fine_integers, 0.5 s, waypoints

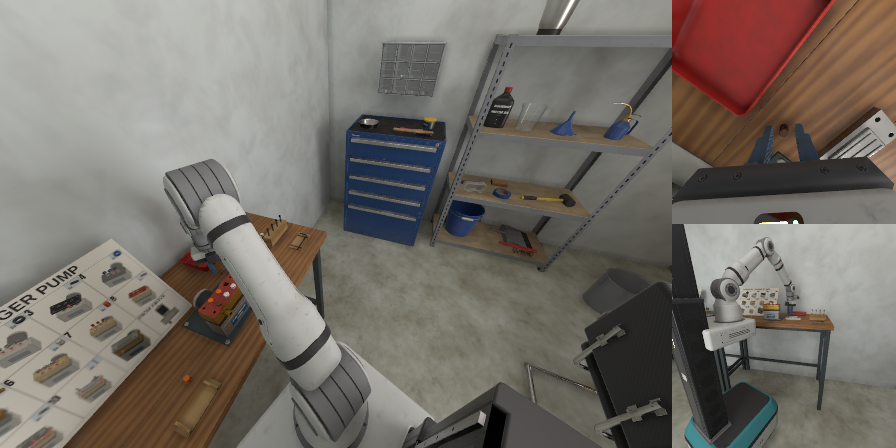R 651 -55 828, 0 0 -100, -38 -92 0, 30. Base. Head -51 40. Camera -22 84 1496, 48 -59 -64, -77 -63 0
65090,-5519,82773,-30811,6126,16,3044,0,0,0,-8861,7006

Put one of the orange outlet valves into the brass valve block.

64249,-2231,88442,-30811,6125,16,3044,-6,3,-1,-8861,7006
